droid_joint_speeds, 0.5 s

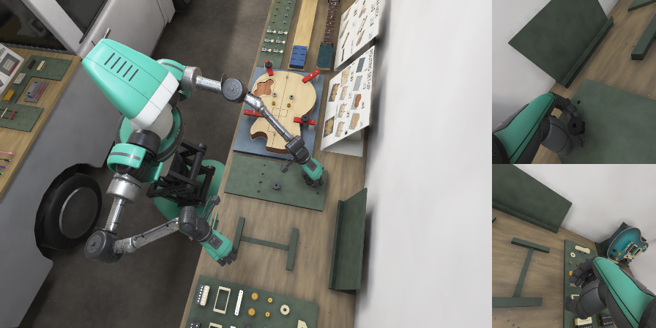R joints 116 92 -87 119 71 -86 51, 453 -416 207, 0 1 -100, 91 -42 -1, 28, tips 15 25 124, 21 68 125, 4 69 125, -12 69 122, -27 71 109. L joints 102 -1 -121 39 107 -38 15, 708 -28 19, 0 0 -100, -91 43 0, 30, tips 15 -23 124, 24 -68 125, 7 -69 125, -10 -41 57, -22 -41 53. Torso joints 231. Base. Camera 649 -575 1303, -17 40 -90, 97 23 -8

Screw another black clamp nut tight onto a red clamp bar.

[0.00, 0.00, 0.00, 0.00, 0.00, 0.00, 0.00, 0.71, 0.000, 0.000, 0.000, 0.000, 0.000, 0.000, 0.000, 0.000, 0.000, 0.000, 0.000, 0.000, 0.000, 0.000, 0.000, 0.19, 0.08, 0.10, 0.13, -0.02, -0.17, 0.03, 0.84, 0.002, -0.002, 0.000, 0.000, 0.000, 0.000, 0.000, 0.000, 0.000, -0.001, -0.005, -0.002, -0.001, -0.002, -0.003, 0.000, 0.000, 0.000, 0.000]
